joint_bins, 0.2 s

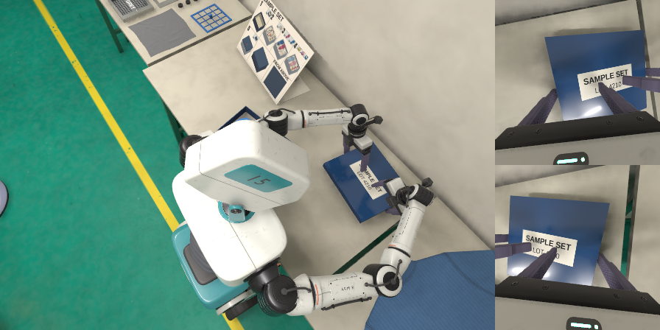R joints 77 25 -74 57 -95 77 -148, 641 -153 49, 14 28 -95, -5 -96 -29, 103. L joints 78 1 -64 31 76 -80 20, 654 35 51, 9 -30 -95, -11 -95 29, 104. Torso joints 323. Base. Camera -50 -234 1214, 23 37 -90, 86 -51 1

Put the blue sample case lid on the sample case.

128 129 128 131 128 128 129 198 126 131 128 135 128 127 131 200 128 128 128 128
